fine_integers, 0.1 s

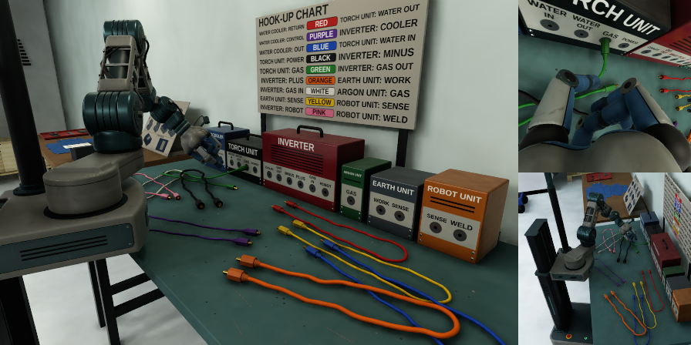R 457 390 91, 64 -24 -73, -36 -93 0, 26, tips 0 -23 158, -14 0 124, 0 22 158, 24 0 95. Base. Camera 138 -742 391, 37 88 -28, 92 -39 -2
45662,39034,9097,27604,-5184,10846,2588,0,-2266,15766,-1423,0,12447,0,2222,15762,2355,0,9540,0,0,0

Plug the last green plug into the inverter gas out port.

44721,39324,8506,26138,-7974,10450,2607,0,-2258,15761,-1517,0,12210,0,2175,15718,2341,0,9828,-5,1,0
